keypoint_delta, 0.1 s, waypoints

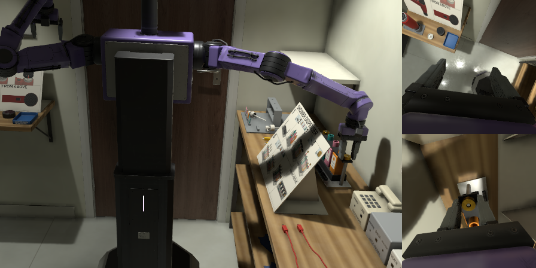R 590 687 1385, 0 100 0, -100 0 -1, 36. L -632 376 1765, -15 90 41, 97 7 21, 94. Base. Camera 828, 2 41 91, 100 -5 0

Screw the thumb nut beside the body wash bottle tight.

R500501500471499548529500452 L500501500 B499500501
